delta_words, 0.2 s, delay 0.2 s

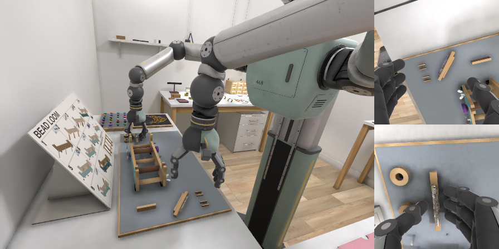R -228 423 846, 0 100 0, 93 0 36, 24, tips 0 -23 145, 23 20 146, 0 19 146, -23 19 146. L 51 306 402, 0 100 0, -100 0 2, 97, tips 0 58 145, 23 -57 147, 0 -57 147, -23 -57 146. Camera 456, 3 37 93, 100 -9 0

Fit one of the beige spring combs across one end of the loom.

R down 6 tipaway 0 close 2t500503500i500501500m500499500r500499500 L right 0 tipaway 0 close 1t500500500i500500499m500500500r500500500
